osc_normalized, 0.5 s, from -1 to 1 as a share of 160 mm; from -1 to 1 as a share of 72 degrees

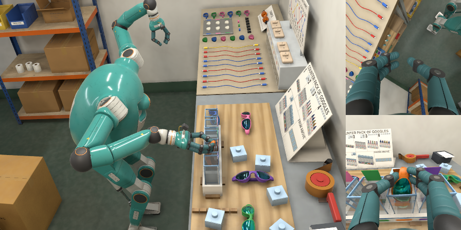R 505 -386 201, 97 -1 -23, 0 -100 1, 15, tips 0 -17 145, 12 15 146, -12 16 147. L 228 422 268, 18 0 -98, -85 -50 -16, 16, tips 0 17 145, 12 -16 146, -12 -16 147. Base. Camera 554 -1514 1220, -13 79 -60, 99 8 -11

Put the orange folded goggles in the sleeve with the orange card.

[0.000, 0.000, 0.000, 0.000, 0.000, 0.000, 0.67, 0.000, -0.211, 0.105, 0.000, 0.162, 0.068, 0.000, 0.178, 0.072, 0.000, 0.000, 0.000, 0.000, 0.000, 0.000, 0.75, 0.000, 0.000, 0.000, 0.000, 0.000, 0.000, 0.000, 0.000, 0.000, 0.000, 0.000, 0.000]
